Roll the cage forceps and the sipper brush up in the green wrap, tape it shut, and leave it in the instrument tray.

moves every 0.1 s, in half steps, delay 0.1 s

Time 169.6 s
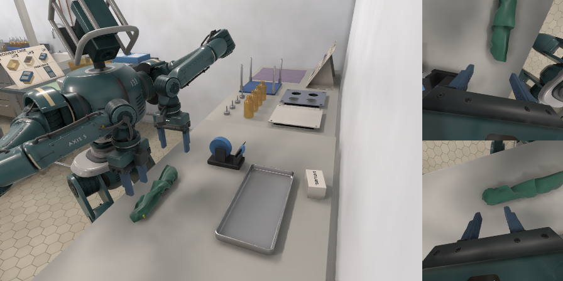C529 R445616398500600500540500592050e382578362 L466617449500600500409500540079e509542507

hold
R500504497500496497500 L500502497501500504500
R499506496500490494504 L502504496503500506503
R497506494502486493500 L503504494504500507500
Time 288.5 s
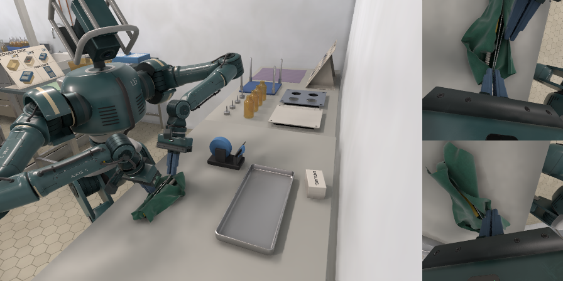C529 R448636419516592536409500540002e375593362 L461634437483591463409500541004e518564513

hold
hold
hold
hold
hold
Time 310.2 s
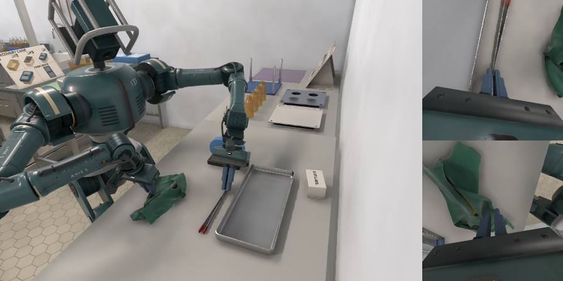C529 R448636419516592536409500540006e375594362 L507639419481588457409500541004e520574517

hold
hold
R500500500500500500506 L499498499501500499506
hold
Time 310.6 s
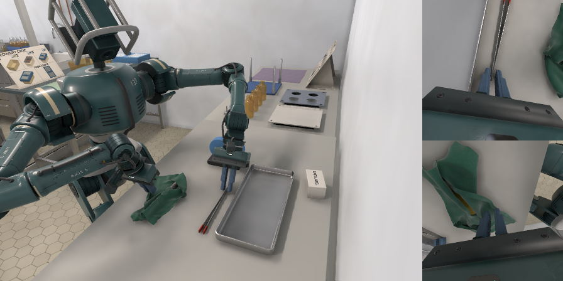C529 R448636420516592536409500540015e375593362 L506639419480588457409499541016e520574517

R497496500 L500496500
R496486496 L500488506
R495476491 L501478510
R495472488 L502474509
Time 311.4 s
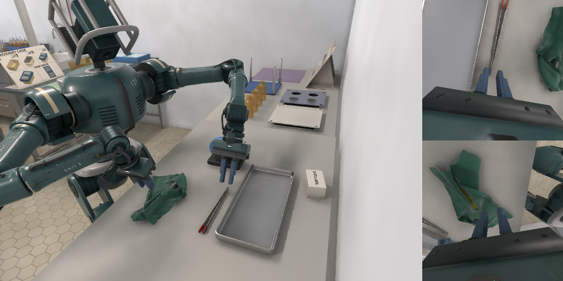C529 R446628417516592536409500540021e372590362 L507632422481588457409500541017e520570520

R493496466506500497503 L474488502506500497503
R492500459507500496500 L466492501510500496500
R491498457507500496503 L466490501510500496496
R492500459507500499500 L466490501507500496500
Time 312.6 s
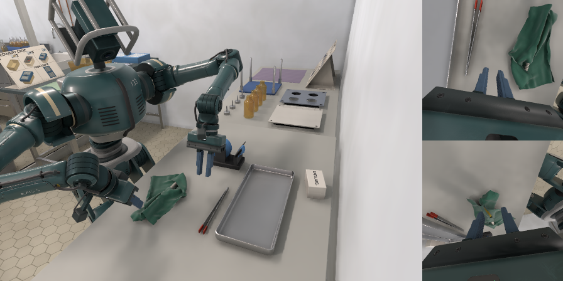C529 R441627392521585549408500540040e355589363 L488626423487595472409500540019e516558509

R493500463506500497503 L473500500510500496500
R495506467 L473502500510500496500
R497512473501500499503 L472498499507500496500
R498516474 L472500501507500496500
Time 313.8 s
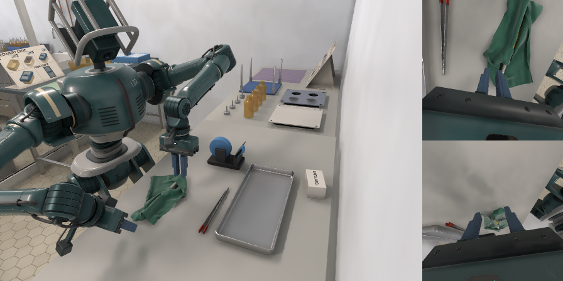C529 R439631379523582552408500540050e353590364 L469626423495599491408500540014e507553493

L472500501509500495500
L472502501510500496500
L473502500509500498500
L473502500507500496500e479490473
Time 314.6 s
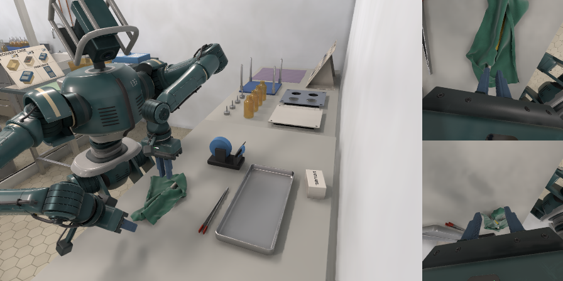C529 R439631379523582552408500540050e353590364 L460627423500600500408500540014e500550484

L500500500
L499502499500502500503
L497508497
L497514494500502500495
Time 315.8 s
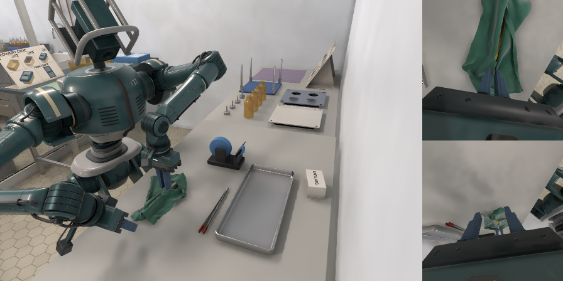C529 R439631379523582552408500540050e353590364 L459635420500600500411500545009e499556479

L500512500500500500503
L501512501500500500496
L500512500
L500510500
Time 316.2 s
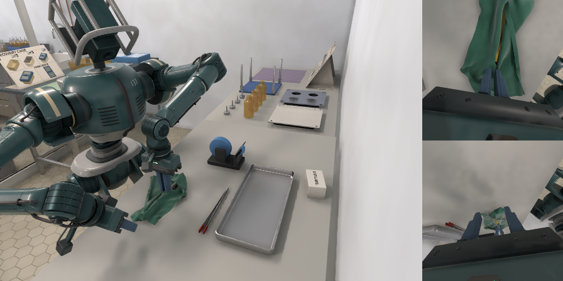C529 R439631379523582552408500540050e353590364 L459638420500600500411500545007e499557478

hold
hold
L499506501
hold
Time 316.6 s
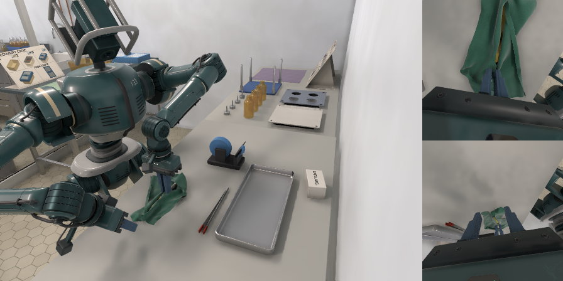C529 R439631379523582552408500540050e353590364 L459638419500600500411500545007e499557478

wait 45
L499508501
L499510501
L499512501
L499514501
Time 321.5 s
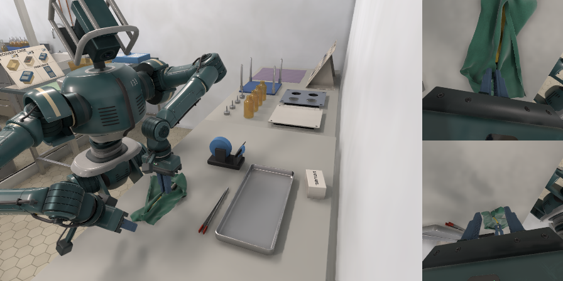C529 R439631379523582552408500540050e353590364 L459638419501600500411501545007e499557478

L498516504
L498520504
L498522504
hold
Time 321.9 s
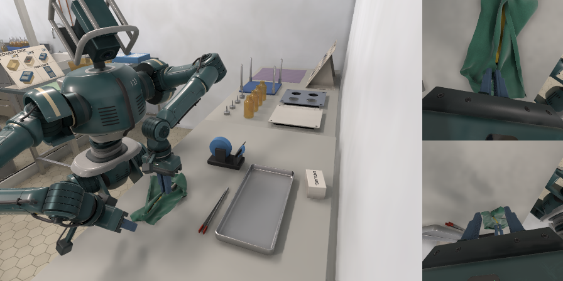C529 R439631379523582552408500540050e353590364 L459638419501600499411501545007e499557478

L498524504
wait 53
L498510504
L497496506501500501503
L498482504
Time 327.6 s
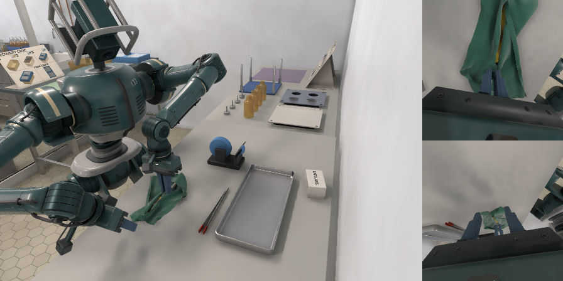C529 R439631379523582552408500540050e353590364 L459638420501600500411501545007e499557478

L500472500
R500500500 L501466499
L501468499501502501500
L504478499498512504500
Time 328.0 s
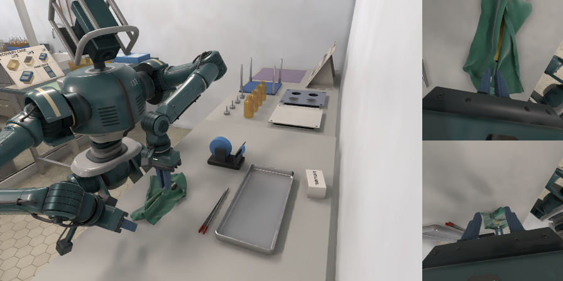C529 R439631379523582552408500540050e353590364 L459632420500600500411500545010e499554480

L509492498498522507503
L510500496497526508500
L509502495497528508500
L509500495497528508500
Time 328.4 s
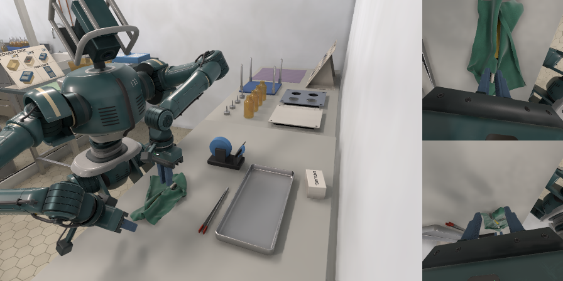C529 R439631378523582552408500540050e353590364 L461630419495600498419497558013e503557482

R501500501500500500497 L509500498497528508503
R501498510499500501500 L509500498497526508500
R502496523494500503500 L509500498497526508500
R500496530493500504500 L509500498497528508500
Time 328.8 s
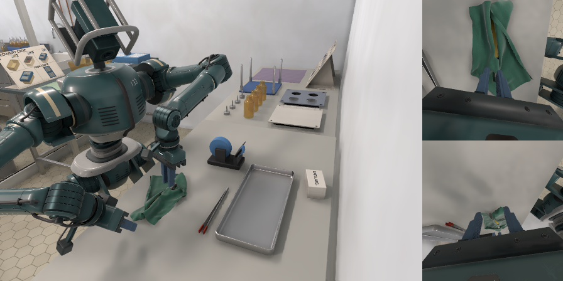C529 R440631381522583551408500540047e353590364 L463630418488599498434494575016e505560484

R500498530494500503495 L509500498498528510503
R500496530494500503500 L509500498498528510500
R499496528494500503500 L509500498497528508500
R498496531494500503500 L510500496497526508500
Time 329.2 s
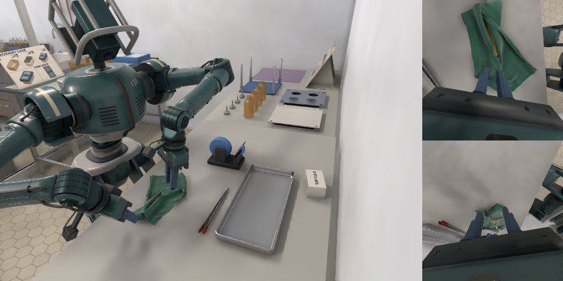C529 R440630386521586547408500540042e354589363 L464630418482598499449491585019e507564486

R498496531494500503495 L510498496497526508503e504510502
R500496533493500504500 L510500496497528508500
R501498531494500503500 L509500498497528508500
R500498530494500503500 L509500498497526508500
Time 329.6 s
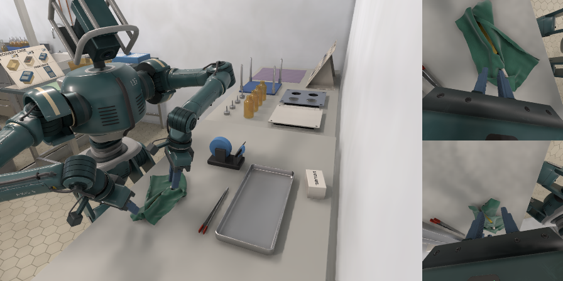C529 R439629393519589542408500540037e355589363 L466630417475597501469491595022e508567486

R499496528494500503495 L509500498497526508503
R500494530493500504500 L511500498497528508500
R501494528494500503500 L510500499497528508500
R501496528494500503500 L509500498497528508500
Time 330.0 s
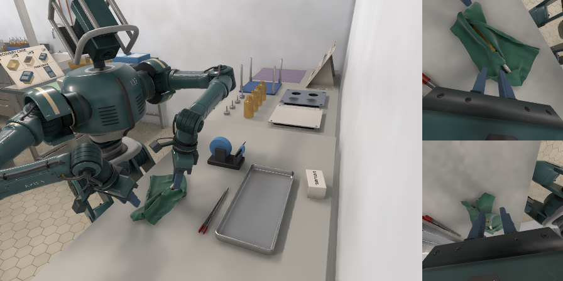C529 R440628400517591538409500540032e358588363 L468630417470595504489492599025e509570486

R501496528494500503500 L509500498497526508503
R503500533 L509500498497528508500
R507504534499500501503 L511498498497528508500
R507506537 L511498498497528508500
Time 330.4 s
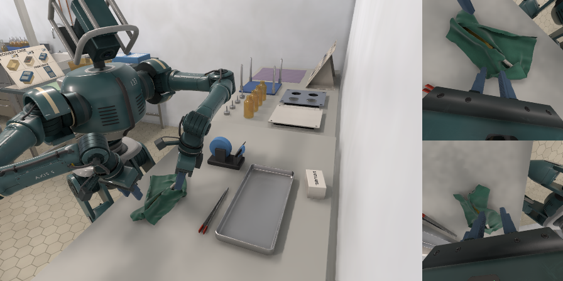C529 R440628406516592536409500541035e362589362 L470629417465593509510495599028e508573485

R508506539500500500495 L510500499500526508503
R508508539 L510500499498526507500
R507508540 L509500498497528508500
R508506539 L510500499497528508500
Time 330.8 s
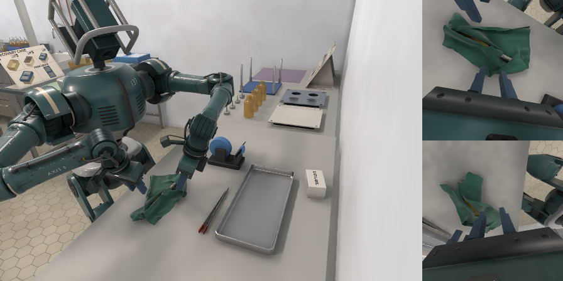C529 R442629413516592535409500541030e367590362 L472629417462592513527497596031e507576483

R508506539e528500499 L508500500497526508500
R510506537 L506500500498516504500
R510504534 L503500500500506503504
R510502537
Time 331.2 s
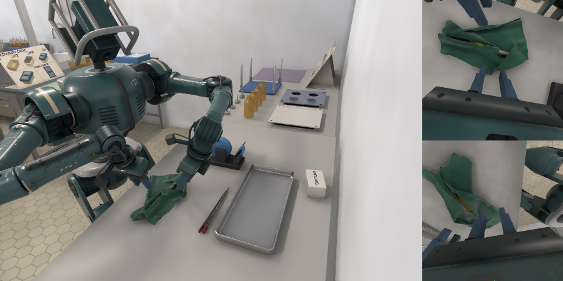C529 R443630421516592536409500541030e373591362 L474629417460590518541500591031e506577481

R508504536
R505504523 L500500500499498499497
hold
L500500500500500500500
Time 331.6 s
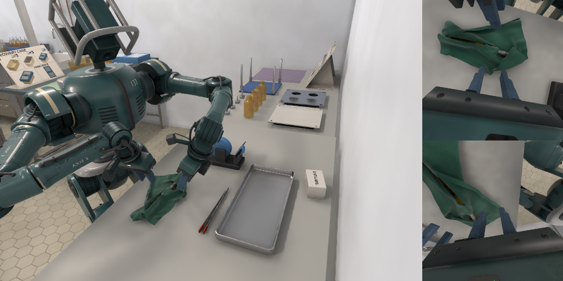C529 R445631427516592536409500541030e377592362 L474629417460590517540500592032e506577482

hold
L500500500
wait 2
R500502500497492500503 L500504500
R500504503493484501500 L499510499
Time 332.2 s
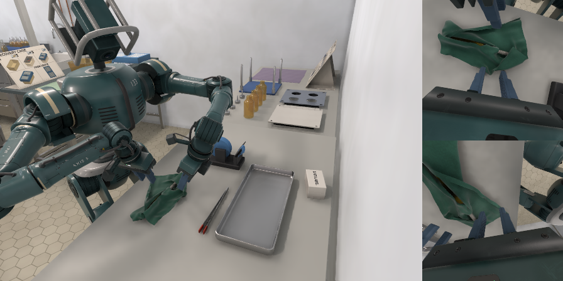C529 R445631427515592536408500540030e378592362 L474629417460590518540500591032e506577481

R501506504489478502500 L497516500
R501508504484474503495 L499518501
R500510506483472502500 L499520501
R498510507481470503495 L499522501
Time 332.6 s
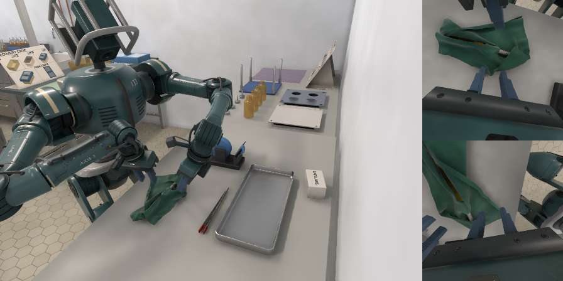C529 R445633427508595529403501524028e385591363 L473632417460590518541500591032e506579481

R498508504484470503500 L496522501e500502500
R498508504484472503500 L496522501
R500506503486476502500 L497520500
R500506503489480502500 L497520500
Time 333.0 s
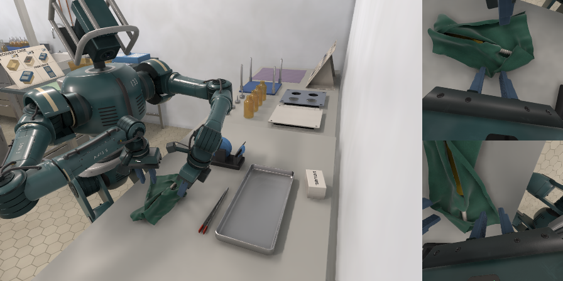C529 R444634428501598519400501504027e393590365 L473637417460590518541500591032e506580481

R501510501 L499516501
R500516503 L497514500
R499520501500500500500
R500522500
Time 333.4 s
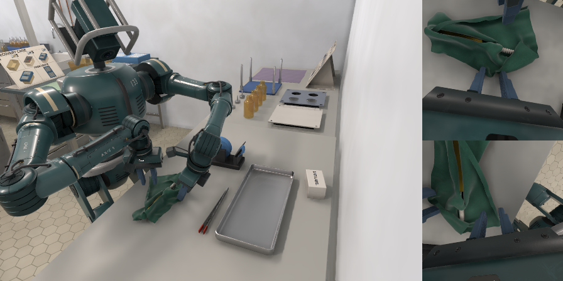C529 R445637429499599515400500497027e395591366 L472640417460590518541500591032e505582481

R501520499
R501516499
R500510500
R500504500
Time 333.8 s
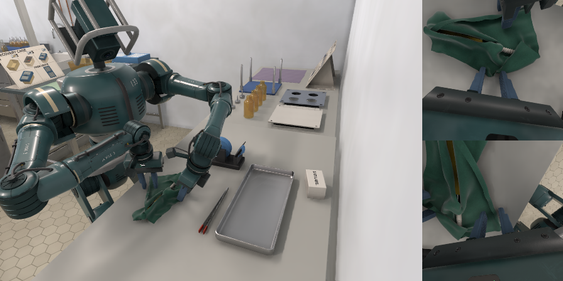C529 R445641429499599515400500497027e394593366 L472640417460590518541500591032e505582481

hold
hold
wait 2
R500500500500500500473 L500500500500500500490
L500500500500500500490
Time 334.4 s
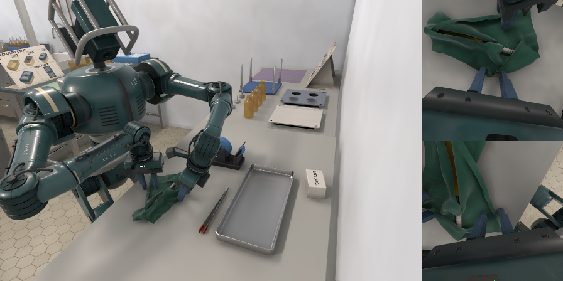C529 R445641429500599515400500497026e394593366 L472640417460590518541500591030e505582481

L500500500500500500490
L500500500500500500490
L500500500500500500492
L500500500500500500494
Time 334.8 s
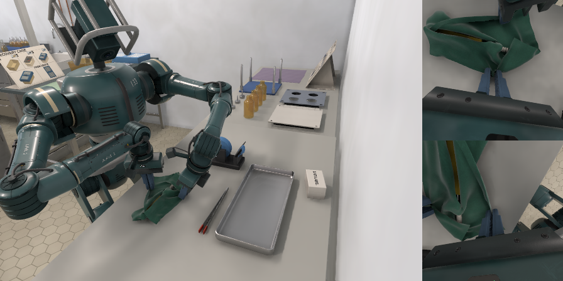C529 R445641429500599515400500497002e394593366 L472640417460590518541500591007e505582481

hold
L500500500500500500495
hold
hold
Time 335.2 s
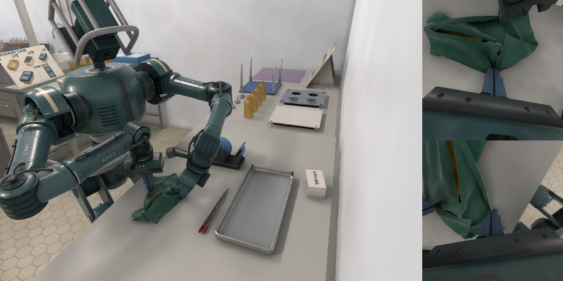C529 R445641429500599515400500497002e394593366 L472640417460590518541500591001e505582481

hold
hold
hold
hold
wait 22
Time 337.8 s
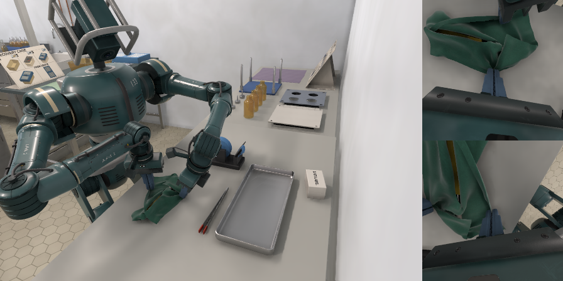C529 R445641429500599515400500497002e394593366 L472640417460590518541500591001e505582481

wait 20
L504498499
R500496500 L509494498
R500492500 L510492496
R501490501 L512492495
R501492501 L510492496
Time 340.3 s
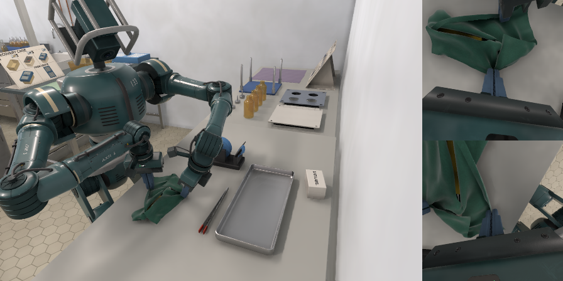C529 R445640429500599515400500497002e394592366 L474639416460590518541500591001e505581481

R501494501 L507492496
R500496500 L504496496
hold
hold
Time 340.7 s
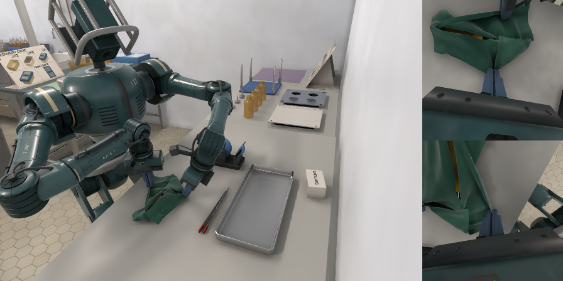C529 R445638429500599515400500497002e395592366 L475637415460590518540500591001e505581480

hold
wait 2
L504500499
L509500498
L510500496
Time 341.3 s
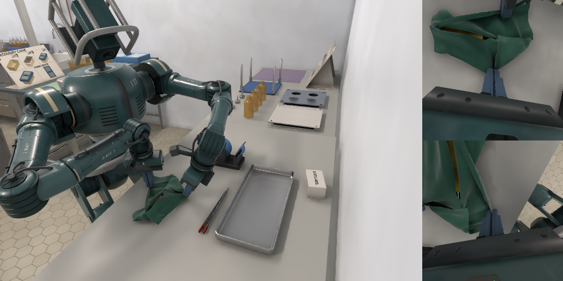C529 R445638429500599515400500497002e395592366 L476637415460590518540500591001e505581480

L509500498
L506500497
hold
hold
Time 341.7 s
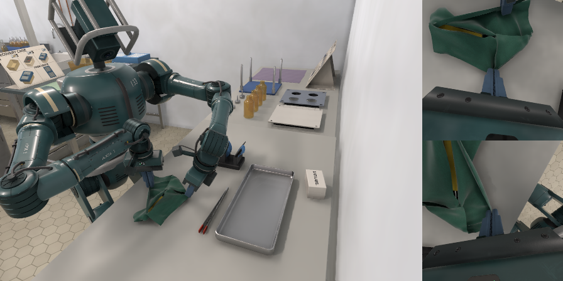C529 R445638429500599515400500497002e395592366 L477637415460590518541500591001e504581480

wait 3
L504500499
L509500498
L512500495
L512502495
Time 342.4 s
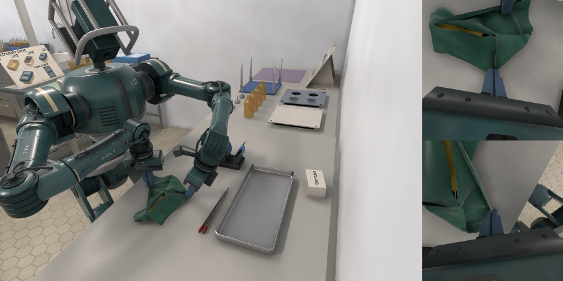C529 R445638429500599515400500497002e395592366 L478637414460590518541500591001e504581479

hold
L504500499
hold
hold
hold
